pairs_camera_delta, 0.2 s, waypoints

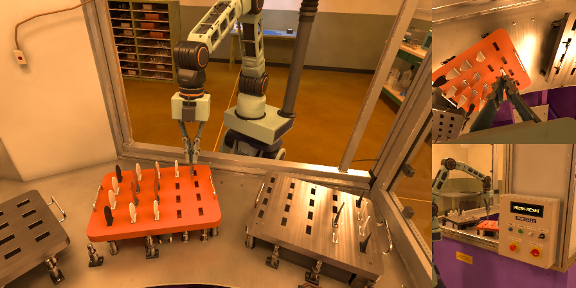R -72 37 706, -4 89 45, 100 7 -5, 5. Base. Camera 637, 3 -84 -54

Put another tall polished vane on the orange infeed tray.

position x=-39 y=+10 z=+14 rotation rx=+0.1 ry=-2.0 rz=-1.4 grip=-5 | base forward=+0 left=+0 turn_left=+0.0
